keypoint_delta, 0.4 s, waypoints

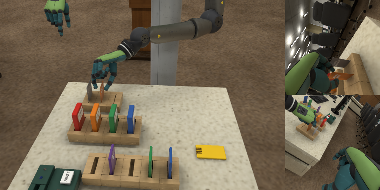R -321 391 968, 4 100 -2, -9 -2 -100, 51, tips 15 2 124, 15 92 125, 6 44 74, -10 40 66, -21 39 59. L -151 499 711, -18 76 -62, 95 30 8, 11, tips 15 -29 124, 15 -65 125, 6 -44 72, -10 -39 64, -22 -39 59. Camera 581, -1 60 80, 100 1 0

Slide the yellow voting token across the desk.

R500500500500500505499500496t500500500i500500500m500500500r500500499l499500500 L513457490518509508490501502t500513500i500488500m500500501r500499502l501500499
